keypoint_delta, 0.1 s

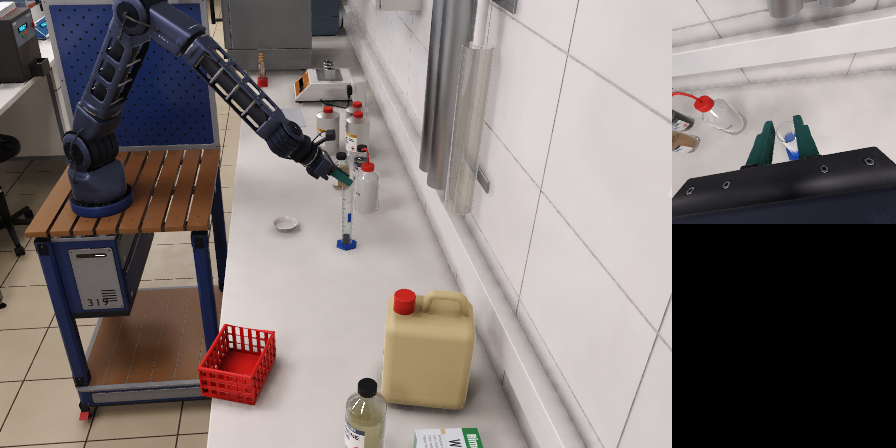R 35 788 1579, 75 63 20, 26 0 -97, 27. Camera 1843, 0 51 86, 100 -1 0

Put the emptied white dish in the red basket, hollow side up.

R500500500
